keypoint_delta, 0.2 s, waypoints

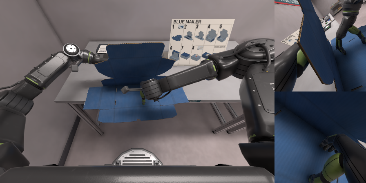R 34 474 338, -1 100 2, -2 -2 100, 78, tips 15 0 124, 21 94 125, 4 93 125, -13 95 122, -28 96 107. L -118 380 436, 47 88 5, -88 47 -10, 28, tips 50 -105 74, 26 -143 97, 5 -153 102, -18 -145 97, -40 -123 85. Base. Head 0 52. Camera 1311, 0 79 62, 100 0 0

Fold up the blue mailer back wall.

R501511499500501515501501484t502511501i500500500m501496501r500500500l500500500 L499501507497502499505498500t501500500i500500500m500500500r500500500l500500499 B500500500
